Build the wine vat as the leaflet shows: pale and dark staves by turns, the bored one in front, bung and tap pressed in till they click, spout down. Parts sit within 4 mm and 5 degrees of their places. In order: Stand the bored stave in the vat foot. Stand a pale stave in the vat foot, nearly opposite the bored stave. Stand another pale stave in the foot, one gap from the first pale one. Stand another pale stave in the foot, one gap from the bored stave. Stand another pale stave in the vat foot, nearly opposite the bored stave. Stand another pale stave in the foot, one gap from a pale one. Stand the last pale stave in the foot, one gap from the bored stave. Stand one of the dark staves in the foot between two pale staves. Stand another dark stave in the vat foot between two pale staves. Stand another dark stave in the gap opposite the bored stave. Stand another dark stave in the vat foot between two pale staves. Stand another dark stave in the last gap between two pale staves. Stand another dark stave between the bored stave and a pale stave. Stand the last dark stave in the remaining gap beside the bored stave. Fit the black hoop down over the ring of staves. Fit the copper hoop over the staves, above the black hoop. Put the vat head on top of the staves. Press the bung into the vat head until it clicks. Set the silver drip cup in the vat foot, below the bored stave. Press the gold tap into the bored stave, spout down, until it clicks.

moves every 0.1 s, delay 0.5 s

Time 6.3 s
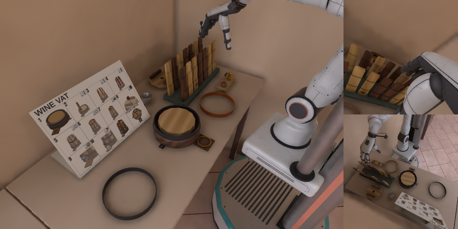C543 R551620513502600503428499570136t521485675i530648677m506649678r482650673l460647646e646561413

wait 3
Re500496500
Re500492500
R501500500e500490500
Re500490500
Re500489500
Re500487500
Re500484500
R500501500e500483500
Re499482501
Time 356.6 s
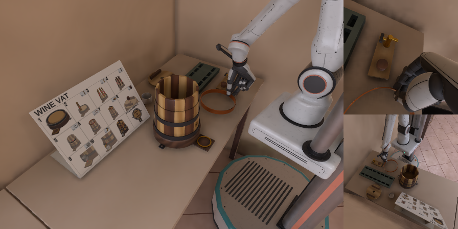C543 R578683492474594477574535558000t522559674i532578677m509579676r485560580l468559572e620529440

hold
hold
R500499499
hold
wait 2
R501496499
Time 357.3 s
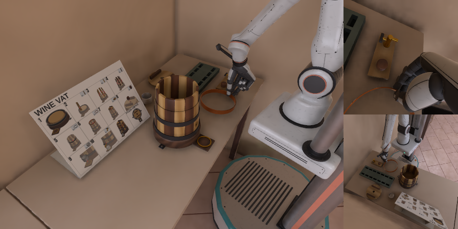C543 R578683492474594477574535558000t522559674i532578677m509579676r485560580l468559572e620529440

R501493499
R500489499
R499485500
R499482500
R500480500
R499476500
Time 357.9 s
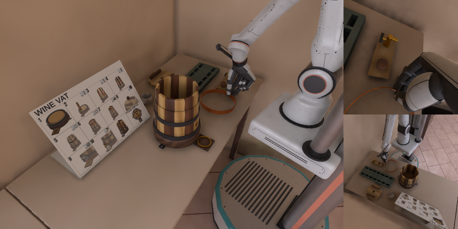C543 R578682492474594477574535558000t522559674i532578677m509579676r485560580l468559572e621529439

R497473499500499500500
R496471499
R496471499
R496472499i498489495m499486493r500501499
R497472497499499500500
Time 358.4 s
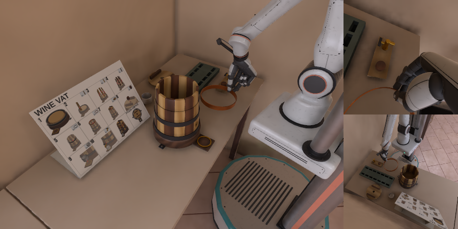C543 R578674492474594478574534558000t522559674i532578677m509579676r485560580l468559572e626528434

R497473497
R496472497
R495472497
R494472496500499500500
R493473495
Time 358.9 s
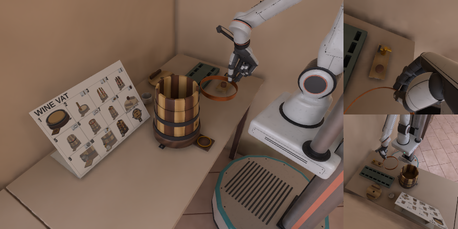C543 R576659491475594478574533558000t522559674i532578677m509579676r485561580l468559572e635527426

R491473494499499501500
R490474494499498501500
R490474494
R489474494
R489475494498499501500t503525489m498485492
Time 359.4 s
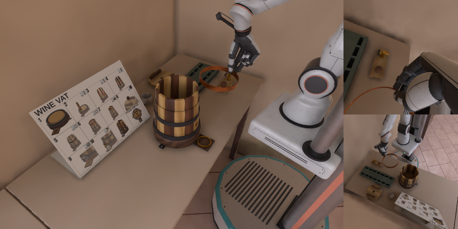C543 R574644489476595479574532559000t522559674i532578676m510579676r486561579l468559572e642527421

R489476493498498501500
R488477493
R487480491499498501500
R485482489
R483485487499499500500
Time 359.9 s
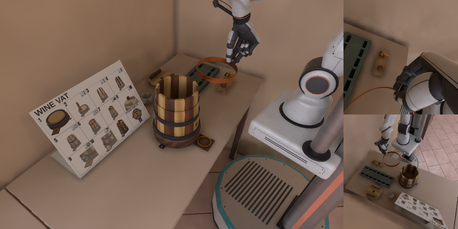C543 R568630486476595479573532561000t522559674i532578676m510579676r486561579l468559572e645528419

R480488485500498500500
R479492484
R478494484
R480497484498499501500
R481499484499498501500
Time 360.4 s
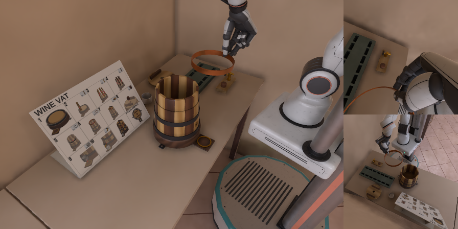C543 R561619481477595477571532563000t521559674i532578676m509579676r486561579l468559572e645528421

R481500484
R480499483
R480500483499499501500
R480501483499498501500
R479500483
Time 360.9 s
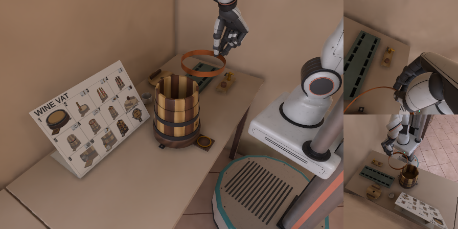C543 R549615472479595478570531564000t521559674i532578676m508578676r486561579l468559572e640527424

R479500483
R479500483499498502500
R480500484
R483500486499499501500
R485502489
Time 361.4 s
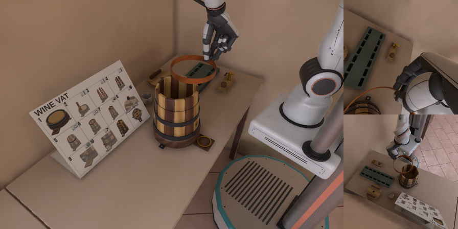C543 R538616463480595478569530566000t521559674i532578676m508578676r486561579l468559572e632527427

R489505492499499501500
R494507494i499489496
R498506497
R501505500
hold
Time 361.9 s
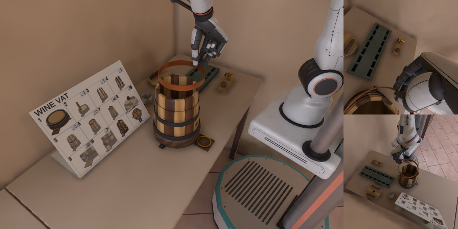C543 R527616454480595478567530568000t521559674i532578676m508578676r486561579l468559572e623528428

hold
R502498501499500501500
hold
hold
R501500500
